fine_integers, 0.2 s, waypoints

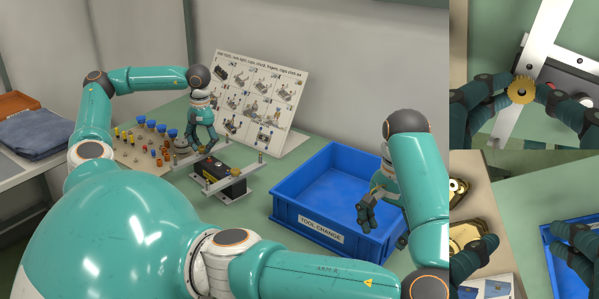R 368 -379 184, 0 0 -100, 15 99 0, 51, tips 0 -34 145, 12 34 147, -12 34 147. L 465 254 95, 0 2 -100, 17 -99 -2, 20, tips 0 19 144, 12 -19 146, -12 -18 146. Camera -286 -602 774, 60 61 -52, 69 -72 -4
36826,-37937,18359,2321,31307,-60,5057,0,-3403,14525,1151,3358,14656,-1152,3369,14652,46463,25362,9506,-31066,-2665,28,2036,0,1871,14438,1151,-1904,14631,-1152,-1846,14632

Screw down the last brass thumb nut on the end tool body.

36830,-37971,18322,2318,31312,-59,5060,0,-3403,14502,1152,3372,14651,-1151,3407,14644,46305,25255,9512,-30901,4611,-9,544,0,496,13875,1151,-716,14215,-1152,-748,14182
